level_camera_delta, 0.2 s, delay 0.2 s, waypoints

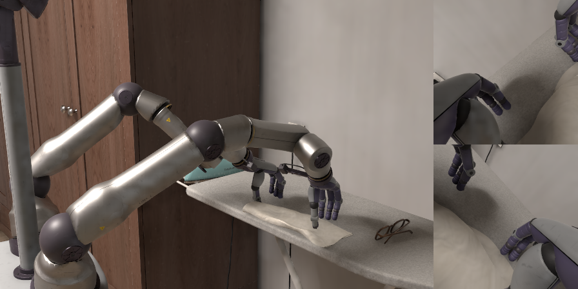R 280 593 1401, 0 100 -1, 50 1 86, 56, tips 16 14 137, 26 87 138, 5 86 137, -15 82 134. L 151 586 1549, 13 99 10, -80 17 -57, 59, tips 16 -14 137, 26 -89 138, 5 -90 138, -15 -90 134. Camera 1488, 0 26 97, 100 1 0

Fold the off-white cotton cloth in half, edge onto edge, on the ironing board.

R500502500500500500498t500501500i500500500m500500500r500500500 L504503505500500500505t503506500i500500500m500500500r500500500
